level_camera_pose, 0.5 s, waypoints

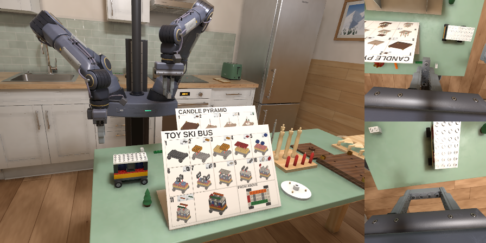R -293 366 779, 0 100 0, 29 0 -96, 63. L -47 198 886, 0 100 1, -96 0 -28, 14. Base. Camera 1298, 2 34 94, 100 -6 0
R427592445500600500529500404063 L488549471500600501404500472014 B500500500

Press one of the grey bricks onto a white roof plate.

R446596437500600500529500404053 L488549471500600501404500472000
